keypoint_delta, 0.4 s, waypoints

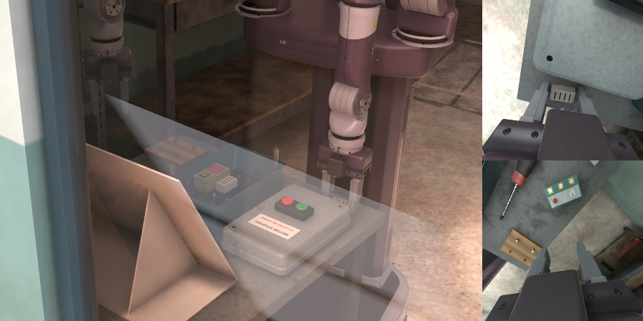R -255 679 1527, 0 100 0, -98 0 -21, 47. L 217 807 1378, 0 100 0, -86 0 51, 46. Base. Camera 827, 1 46 89, 100 -2 0

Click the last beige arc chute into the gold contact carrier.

R500500500 L500500500540499476461499522 B500500500
